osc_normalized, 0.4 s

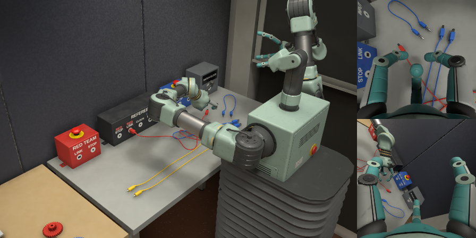R 347 -312 386, 83 56 -7, 54 -76 36, 142, tips 0 -82 147, 71 41 147, -71 41 147. L 510 -175 97, 3 -68 -73, -96 -22 17, 35, tips 0 27 140, 25 -14 146, 18 11 96. Base. Camera -476 1109 1027, 58 -63 -53, -73 -68 1

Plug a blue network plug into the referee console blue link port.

[0.016, 0.026, 0.002, -0.004, 0.003, 0.000, -1.00, 0.000, 0.000, 0.000, 0.000, 0.000, 0.000, 0.000, 0.000, 0.000, 0.013, 0.021, -0.003, -0.004, 0.003, 0.000, 0.50, 0.000, 0.000, 0.000, 0.000, 0.000, 0.000, 0.000, 0.000, 0.000, -0.122, -0.095, 0.001]
